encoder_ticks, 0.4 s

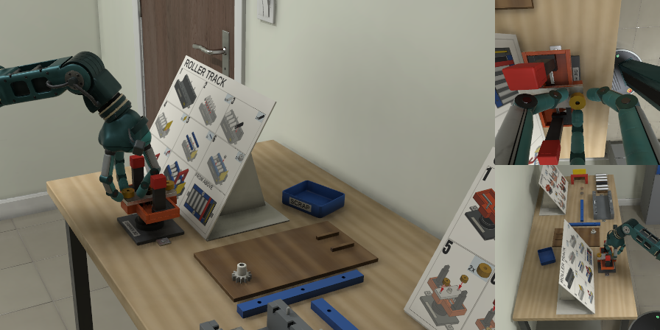R joints 69 4 99 8 -65 168, 232 -362 93, 0 1 -100, -53 85 0, 33, tips 0 -25 152, 22 12 152, -21 12 152. Torso joints 840. Base. Camera -606 -1254 646, 75 54 -38, 59 -81 1
2837,2098,3178,2141,1312,3957,33,0,-25,152,22,12,152,-21,12,152,840,0,0,2048

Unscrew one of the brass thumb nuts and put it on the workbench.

2832,2097,3179,2133,1314,3962,31,0,-23,152,20,12,152,-19,11,152,840,0,0,2048
